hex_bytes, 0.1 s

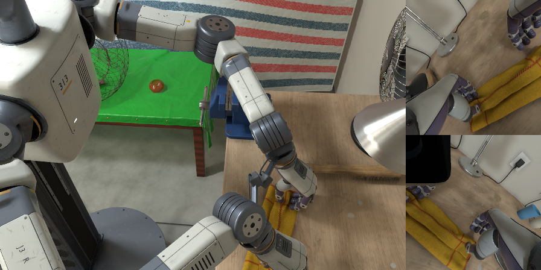R 129 799 332, -8 100 2, 98 8 -20, 31, tips 15 24 124, 21 70 125, 4 70 125, -12 71 121, -28 72 109. L 175 821 501, -18 98 6, -92 -19 34, 17, tips 15 -31 124, 21 -63 125, 4 -63 125, -12 -63 122, -28 -65 109. Base. Camera 1252, -3 75 66, 100 4 0

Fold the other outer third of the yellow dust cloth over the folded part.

800800800800800800AD98008008008008008008008008008008008008008008008007FF80D8337FB7FFD24800800800800800800800800800800800800800800800800800800
